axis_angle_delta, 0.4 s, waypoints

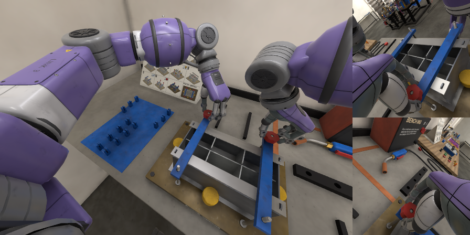R 498 -90 146, 0 0 -100, 25 -97 0, 28, tips 16 25 124, 24 66 126, 6 68 126, -10 43 56. L 493 104 146, 0 0 -100, 52 86 0, 28, tips 16 -25 124, 24 -67 126, 6 -68 125, -10 -42 56. Base. Camera 172 43 436, 60 36 -71, 52 -85 0

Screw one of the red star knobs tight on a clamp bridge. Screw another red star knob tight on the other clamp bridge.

right position: -0.1 0.0 0.2; rotation: 0.00 0.00 -1.00 9.0; gripper: 1.3; thumb: -0.2 1.6 -0.4; index: -0.2 -0.9 -0.2; middle: 0.0 -0.9 -0.4; ring: 0.0 0.1 0.0
left position: 0.0 -0.1 0.2; rotation: 0.00 0.00 -1.00 9.5; gripper: 1.3; thumb: -0.1 -1.7 -0.4; index: -0.2 1.0 -0.3; middle: 0.0 0.8 -0.3; ring: 0.0 0.1 0.1
base: 0.0 0.0 0.0
